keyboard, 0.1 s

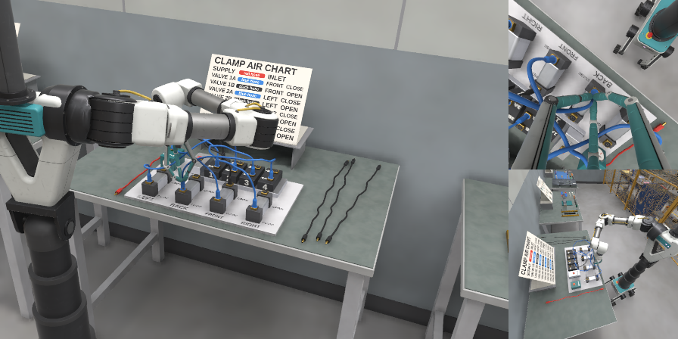R -201 852 1460, 13 99 4, -97 12 21, 3, tips 0 -8 200, 5 3 199, -8 5 200. Base. Camera 1803, 2 48 87, 100 -5 0

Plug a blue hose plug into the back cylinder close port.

> d1 f1 k1 j2 x3
